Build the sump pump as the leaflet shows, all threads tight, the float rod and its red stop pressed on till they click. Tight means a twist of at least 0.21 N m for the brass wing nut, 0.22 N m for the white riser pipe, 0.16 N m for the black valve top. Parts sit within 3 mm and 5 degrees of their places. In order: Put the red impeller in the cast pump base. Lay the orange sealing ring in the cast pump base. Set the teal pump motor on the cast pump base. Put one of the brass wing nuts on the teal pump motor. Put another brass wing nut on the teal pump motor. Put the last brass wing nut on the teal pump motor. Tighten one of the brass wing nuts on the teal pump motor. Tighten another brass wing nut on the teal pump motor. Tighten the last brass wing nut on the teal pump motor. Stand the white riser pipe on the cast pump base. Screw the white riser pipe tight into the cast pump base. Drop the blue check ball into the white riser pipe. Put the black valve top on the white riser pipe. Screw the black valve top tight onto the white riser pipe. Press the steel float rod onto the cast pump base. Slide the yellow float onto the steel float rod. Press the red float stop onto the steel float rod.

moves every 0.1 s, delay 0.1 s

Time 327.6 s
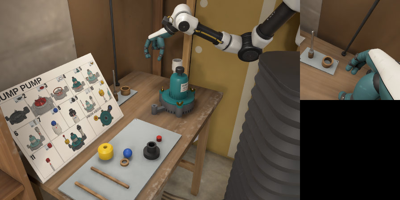C531 R506599509487598484420500560045t515517624i523577625m506577625r490540566l478539560e607581491

R494503497499510501500
hold
hold
R501498499
hold
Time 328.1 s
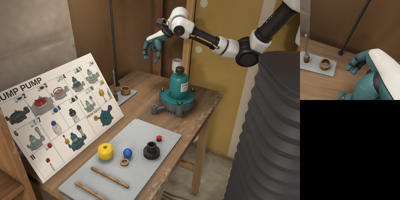C531 R503600508485598484427500569045t515517624i523577625m506577625r490540566l478539560e602583484

hold
B499504501
B498513503
B497524505
B496533507
B495541509
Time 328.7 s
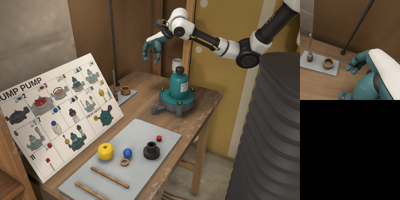C531 R503601504485597484427500568045t515517624i523577625m506577625r490540566l478539560e602584478

B494548511
B492555512
B492559513
B491563514
B492563514
